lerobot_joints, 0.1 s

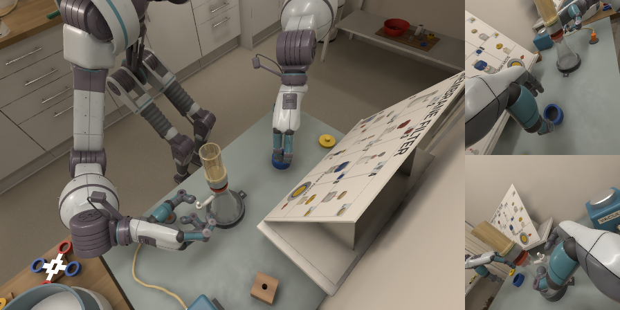R joints 24 33 37 107 97 -69 27, 606 -476 959, 25 93 -26, 97 -26 1, 28, tips 24 24 133, 25 91 135, 8 54 92. L joints 119 20 -94 99 79 -50 17, 687 -198 941, 0 0 -100, -40 92 0, 79, tips 21 -8 153, 30 -108 154, 6 -108 155. Torso joints 401. Camera 848 -641 1525, -37 47 -80, 86 51 -9
{"right_j1.pos": 24.4, "right_j2.pos": 33.2, "right_j3.pos": 36.7, "right_j4.pos": 106.7, "right_j5.pos": 97.2, "right_j6.pos": -69.3, "right_j7.pos": 27.4, "right_grip.pos": 24, "right_thumb_x.pos": 23.8, "right_thumb_y.pos": 24.4, "right_thumb_z.pos": 133.4, "right_index_x.pos": 24.6, "right_index_y.pos": 91.4, "right_index_z.pos": 134.9, "right_middle_x.pos": 8.4, "right_middle_y.pos": 54.1, "right_middle_z.pos": 92.5, "left_j1.pos": 119.5, "left_j2.pos": 20.0, "left_j3.pos": -94.0, "left_j4.pos": 99.1, "left_j5.pos": 78.6, "left_j6.pos": -50.2, "left_j7.pos": 16.9, "left_grip.pos": 67, "left_thumb_x.pos": 20.9, "left_thumb_y.pos": -8.3, "left_thumb_z.pos": 153.3, "left_index_x.pos": 29.9, "left_index_y.pos": -108.2, "left_index_z.pos": 154.4, "left_middle_x.pos": 5.5, "left_middle_y.pos": -107.8, "left_middle_z.pos": 154.8, "t1.pos": 401.2}

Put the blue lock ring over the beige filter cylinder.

{"right_j1.pos": 24.3, "right_j2.pos": 33.0, "right_j3.pos": 36.5, "right_j4.pos": 106.8, "right_j5.pos": 97.0, "right_j6.pos": -69.1, "right_j7.pos": 27.3, "right_grip.pos": 24, "right_thumb_x.pos": 23.8, "right_thumb_y.pos": 24.1, "right_thumb_z.pos": 133.5, "right_index_x.pos": 24.5, "right_index_y.pos": 91.4, "right_index_z.pos": 134.8, "right_middle_x.pos": 8.4, "right_middle_y.pos": 54.2, "right_middle_z.pos": 92.6, "left_j1.pos": 117.4, "left_j2.pos": 19.8, "left_j3.pos": -94.9, "left_j4.pos": 98.6, "left_j5.pos": 76.4, "left_j6.pos": -48.8, "left_j7.pos": 17.0, "left_grip.pos": 67, "left_thumb_x.pos": 21.0, "left_thumb_y.pos": -8.7, "left_thumb_z.pos": 153.3, "left_index_x.pos": 29.9, "left_index_y.pos": -107.6, "left_index_z.pos": 154.4, "left_middle_x.pos": 5.6, "left_middle_y.pos": -107.3, "left_middle_z.pos": 154.8, "t1.pos": 401.9}
